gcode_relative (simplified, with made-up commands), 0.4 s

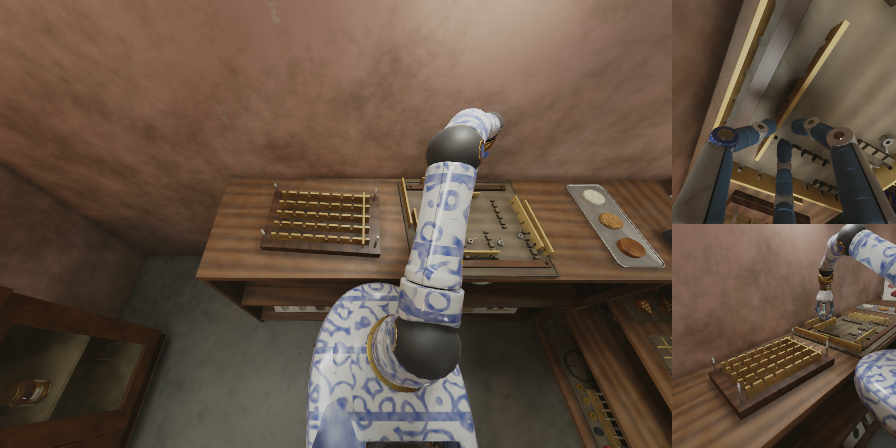R 587 -263 75, 0 0 -100, -100 0 0, 21, tips 0 -19 147, 16 9 147, -16 9 147. Base. Head 0 57. Camera 10 151 728, 54 0 -84, 0 -100 0

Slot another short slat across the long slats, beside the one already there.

G91 G1 X0.1 Y0.3 Z-5.3 A0.0 B0.0 C0.0 S20.5
